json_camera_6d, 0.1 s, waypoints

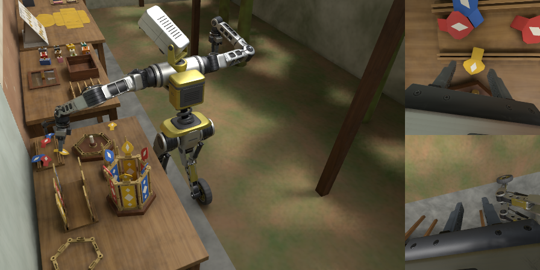R 83 -573 2190, -5 77 63, 42 59 -69, 39. L -762 57 1716, -23 86 46, -22 -50 84, 65. Base. Camera 1233, 5 -77 -63
{"right": {"position": [0.083, -0.573, 2.190], "rotation": [0.905, -0.230, 0.358, 0.422, 0.590, -0.688], "gripper": 0.039}, "left": {"position": [-0.762, 0.057, 1.716], "rotation": [-0.948, -0.097, -0.304, -0.217, -0.503, 0.837], "gripper": 0.065}, "base": [0.000, 0.000, 0.000]}

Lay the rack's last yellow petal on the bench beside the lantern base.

{"right": {"position": [0.082, -0.573, 2.190], "rotation": [0.908, -0.226, 0.353, 0.416, 0.592, -0.691], "gripper": 0.039}, "left": {"position": [-0.760, 0.073, 1.730], "rotation": [-0.951, -0.086, -0.296, -0.215, -0.503, 0.837], "gripper": 0.062}, "base": [0.000, 0.000, 0.000]}
